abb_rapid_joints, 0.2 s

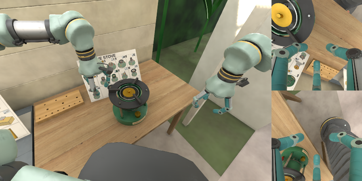R joints 108 48 -100 115 -112 106 44, 440 -224 261, 0 0 -100, -98 19 0, 65, tips 0 -41 143, 35 20 142, -35 20 143. L joints 120 52 -110 117 -102 102 -135, 418 250 294, -2 -3 -100, -96 -27 3, 49, tips 0 33 147, 28 -16 147, -28 -16 147. Torso joints 404. Base. Camera 105 16 640, 68 14 -72, 20 -98 0
T_ROB_R: MoveAbsJ [107.7,47.8,-100.3,115.4,-111.6,105.7,43.9], vmax, fine, tool0;
T_ROB_R: g_MoveTo 65.0;
T_ROB_R: Set_thumb [0.0,-40.6,142.7];
T_ROB_R: Set_index [34.8,20.0,142.5];
T_ROB_R: Set_middle [-35.3,20.4,142.7];
T_ROB_L: MoveAbsJ [120.4,52.2,-110.2,117.3,-101.8,101.7,-135.1], vmax, fine, tool0;
T_ROB_L: g_MoveTo 49.1;
T_ROB_L: Set_thumb [0.0,32.9,146.5];
T_ROB_L: Set_index [28.4,-16.0,146.5];
T_ROB_L: Set_middle [-28.0,-16.0,146.7];
Set_torso [403.7];
Set_base [0.0,0.0,0.0];

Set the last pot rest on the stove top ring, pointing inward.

T_ROB_R: MoveAbsJ [107.7,47.7,-100.4,115.2,-111.6,105.7,43.8], vmax, fine, tool0;
T_ROB_R: g_MoveTo 65.1;
T_ROB_R: Set_thumb [0.0,-40.1,142.4];
T_ROB_R: Set_index [34.6,20.1,142.7];
T_ROB_R: Set_middle [-35.4,20.5,142.7];
T_ROB_L: MoveAbsJ [124.9,60.1,-109.5,128.7,-101.1,105.5,-132.5], vmax, fine, tool0;
T_ROB_L: g_MoveTo 49.4;
T_ROB_L: Set_thumb [0.0,32.9,146.9];
T_ROB_L: Set_index [28.3,-16.0,146.8];
T_ROB_L: Set_middle [-28.3,-16.0,146.7];
Set_base [0.0,-0.1,0.0];
